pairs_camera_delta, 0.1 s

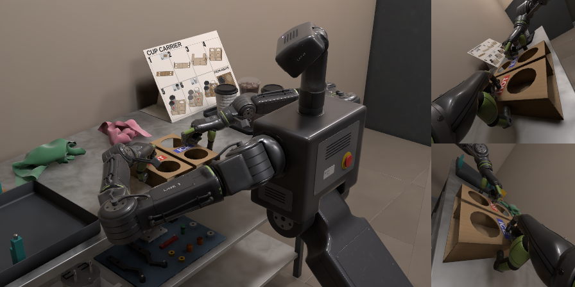R -74 23 1777, -42 86 29, -87 -29 -41, 30, tips 15 16 107, 16 79 107, 7 43 74, -10 40 66, -22 39 60. L -206 80 1657, 11 62 78, -24 78 -58, 29, tips 16 -16 107, 16 -78 108, 6 -43 74, -10 -40 66, -21 -39 60. Base. Camera 842, 0 -90 -44

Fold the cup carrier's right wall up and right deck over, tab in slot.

R: position x=-2 y=+0 z=-1 rotation rx=-0.2 ry=+0.3 rz=-0.3 grip=-2 thumb thumb_x=+3 thumb_y=+1 thumb_z=+0 index index_x=+0 index_y=-1 index_z=+1 middle middle_x=+0 middle_y=+0 middle_z=+0 ring ring_x=+0 ring_y=+0 ring_z=-1 little little_x=+0 little_y=+1 little_z=+0 | L: position x=+2 y=+6 z=+3 rotation rx=-0.8 ry=+0.3 rz=+0.2 grip=-1 thumb thumb_x=+1 thumb_y=+0 thumb_z=-1 index index_x=+0 index_y=+0 index_z=+2 middle middle_x=+0 middle_y=+0 middle_z=+0 ring ring_x=+0 ring_y=+0 ring_z=+0 little little_x=+0 little_y=+0 little_z=-1 | base forward=+0 left=+0 turn_left=+0.0
